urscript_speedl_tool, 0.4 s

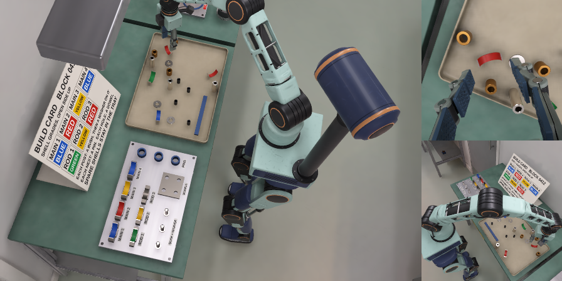R -17 1544 1159, 0 100 0, 51 0 -86, 59. Base. Camera 1641, 9 90 42, 100 -10 0

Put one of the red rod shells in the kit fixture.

speedl(in_tool([0.008, -0.003, 0.071, 0.00, 0.00, 0.00]), a=5)
rq_move(147)
set_base([0.000, 0.000, 0.000])
